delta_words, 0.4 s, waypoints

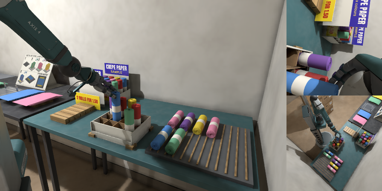R -134 260 778, 74 67 10, -14 0 99, 33, tips 15 22 124, 21 69 125, 4 71 126. Base. Camera 432, 0 32 95, 100 0 0

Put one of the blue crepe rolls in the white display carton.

R left 1 down 11 tipaway 0 close 15t501516496i500491498m501493498 B500500500
